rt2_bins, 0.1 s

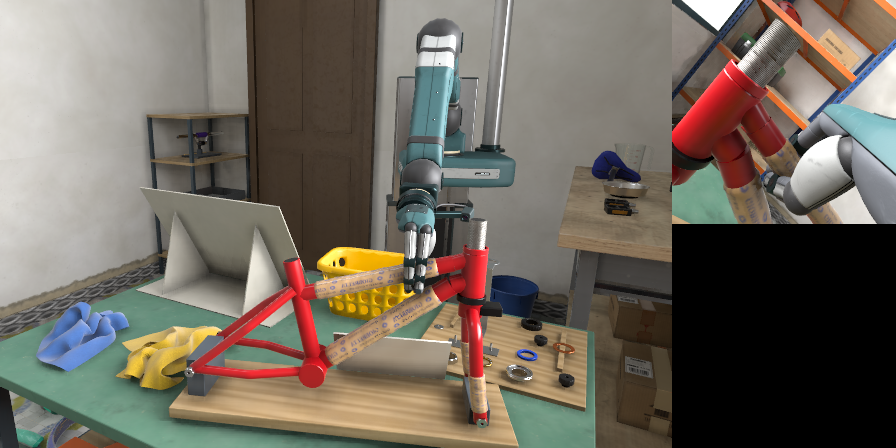R 796 -132 967, 49 -9 -87, 85 -19 49, 0, tips 18 36 121, 21 50 125, 5 41 123. Base. Camera 1470 -212 1234, -97 -5 -26, -6 100 2

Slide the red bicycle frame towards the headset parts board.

0 128 128 128 128 128 128 255 128 128 128 128 128 128 128 128 128 128 128 128
